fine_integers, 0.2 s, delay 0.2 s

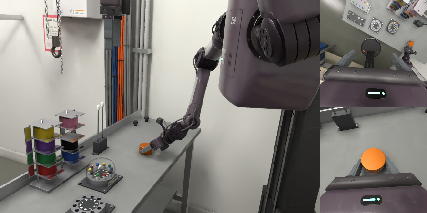R 353 -511 825, 68 -37 -64, -48 -88 0, 66. L 443 -29 1364, 0 0 -100, 0 -100 0, 110. Base. Camera 312 738 1424, -1 -96 -29, -100 -1 6
35308,-51143,82494,25869,-6625,12135,6562,44281,-2872,136406,-31403,0,36,11000,0,0,0

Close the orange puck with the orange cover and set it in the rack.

35077,-50969,81052,26051,-6614,11860,5587,44268,-2984,136372,-31395,3,37,11000,-6,17,3
